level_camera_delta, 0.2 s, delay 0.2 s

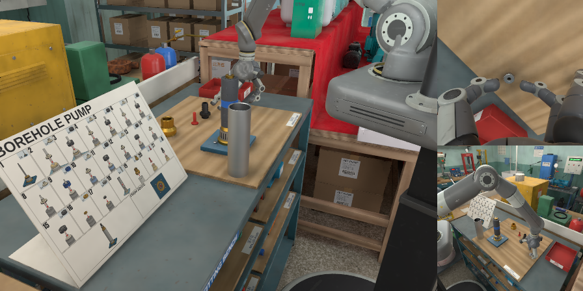R 102 505 1325, -2 100 -2, -88 -2 -47, 37, tips 0 -32 158, 30 124 157, 0 29 160, -30 123 159. Base. Camera 546, 0 47 88, 100 0 0

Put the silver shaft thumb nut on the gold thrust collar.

R500502500500500500500t500500500i500500500m500500500r500502498 B500500500
